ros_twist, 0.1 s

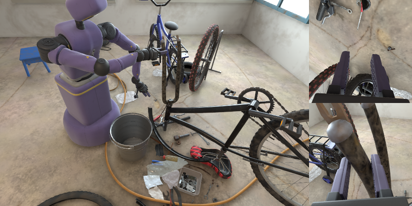R 401 347 688, 24 96 -9, 97 -25 0, 29. L 262 370 246, 38 33 -87, -92 -1 -40, 30. Camera 941 -457 1158, -43 59 -68, 79 61 3

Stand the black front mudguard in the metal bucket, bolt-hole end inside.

right_twist: {linear: {x: 0.002, y: -0.006, z: 0.004}, angular: {x: -0.03, y: -0.03, z: -0.06}}
right_gripper: {position: 0.000}
left_twist: {linear: {x: 0.000, y: -0.001, z: 0.004}, angular: {x: 0.00, y: 0.00, z: 0.00}}
left_gripper: {position: 0.030}
